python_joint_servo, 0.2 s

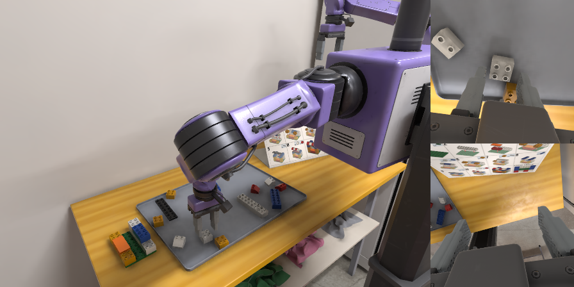R joints 127 54 75 93 65 131 172, 495 -278 474, 0 0 -100, 0 -100 0, 94. L joints 91 107 45 126 -102 -66 48, 255 427 49, 0 1 -100, 3 -100 -1, 44. Torso joints 844. Base. Camera -330 700 640, 80 -42 -43, -47 -88 -2
right.servo_j([2.214, 0.936, 1.316, 1.630, 1.128, 2.290, 3.002])
right.gripper.move(0.094)
left.servo_j([1.595, 1.863, 0.780, 2.193, -1.784, -1.152, 0.846])
left.gripper.move(0.044)
torso.move(0.844)
base.move(0.000, 0.000, 0.000)

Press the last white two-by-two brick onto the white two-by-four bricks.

right.servo_j([2.214, 0.938, 1.316, 1.633, 1.128, 2.291, 3.002])
left.servo_j([1.595, 1.864, 0.777, 2.187, -1.773, -1.143, 0.831])
